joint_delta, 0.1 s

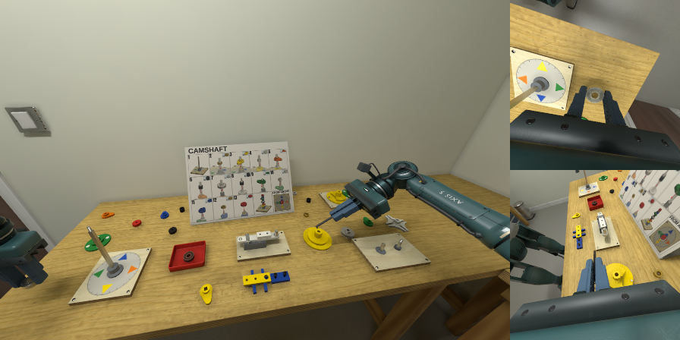R joints 65 54 -58 74 -53 88 -80, 500 -242 964, -12 81 -58, 99 14 -1, 4. L joints 79 92 -81 101 -90 88 -160, 358 513 912, 0 0 -100, -18 98 0, 31. Torso joints 354. Base. Camera 121 -1 1311, 89 -1 -46, -1 -100 0

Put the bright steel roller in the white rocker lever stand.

R500500500500500500500496 L506531514543509521532493 B500500500
